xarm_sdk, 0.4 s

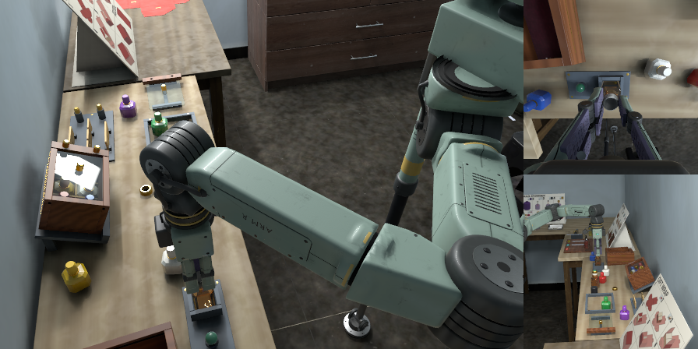R 682 -67 106, 0 0 -100, -29 -96 0, 23. Camera 804 322 699, -38 -62 -69, -85 52 0
arm.set_servo_cartesian([682.3, -67.0, 105.9, -179.9, 0.0, -17.1])
arm.set_gripper_position(164)

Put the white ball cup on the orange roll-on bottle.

arm.set_servo_cartesian([682.2, -67.0, 108.4, -179.9, 0.0, -17.1])
arm.set_gripper_position(102)
